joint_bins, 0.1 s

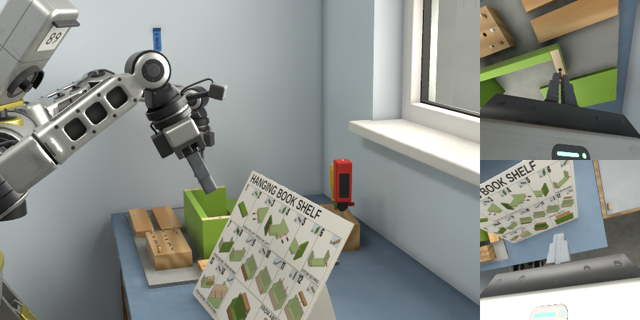R joints 136 83 -103 94 -87 98 11, 417 -480 333, 42 0 -91, 0 -100 0, 0. L joints 112 45 -116 80 106 -83 2, 518 292 166, 1 0 -100, 48 87 1, 6. Torso joints 356. Base. Camera 246 -1538 613, 20 95 -22, 98 -21 -3

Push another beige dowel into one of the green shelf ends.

128 128 128 128 128 128 128 0 126 128 128 128 127 130 128 0 128 128 128 128
